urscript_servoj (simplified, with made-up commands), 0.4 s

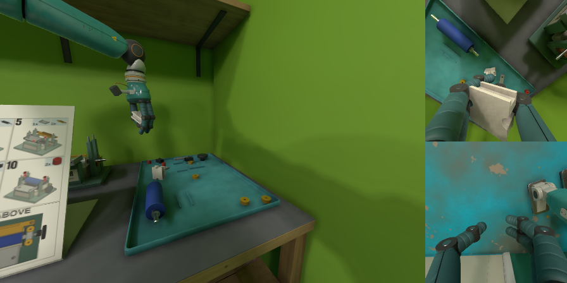R joints -1 34 -76 52 -31 -18 37, -83 -337 347, 0 0 -100, 34 94 0, 33, tips 0 -26 146, 12 24 147, -12 24 147. L joints 76 122 -72 99 -67 78 104, 334 584 997, 2 -1 -100, -32 95 -1, 0, tips 0 -16 128, 12 -10 147, -12 -9 147. Torso joints 450. Base. Head 46 11. Camera 170 67 1047, 68 70 -19, 72 -70 0
right: servoj([-0.0223, 0.5890, -1.3202, 0.9162, -0.5359, -0.3190, 0.6454])
right: rq_move(189)
right: set_thumb([0.000, -0.026, 0.146])
right: set_index([0.012, 0.024, 0.147])
right: set_middle([-0.012, 0.024, 0.147])
left: servoj([1.3250, 2.1266, -1.2589, 1.7193, -1.1707, 1.3594, 1.8189])
left: rq_move(255)
left: set_thumb([0.000, -0.016, 0.128])
left: set_index([0.012, -0.010, 0.147])
left: set_middle([-0.012, -0.009, 0.147])
set_torso([0.450])
set_base([0.000, 0.000, 0.0000])
set_head([0.8012, 0.1921])

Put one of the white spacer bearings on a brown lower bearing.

right: rq_move(188)
left: servoj([1.3221, 2.0156, -1.2025, 1.7722, -1.2327, 1.3605, 1.8510])
left: rq_move(254)
left: set_thumb([0.000, -0.021, 0.124])
left: set_index([0.012, -0.005, 0.146])
left: set_middle([-0.012, -0.005, 0.146])
set_head([0.8012, 0.1907])
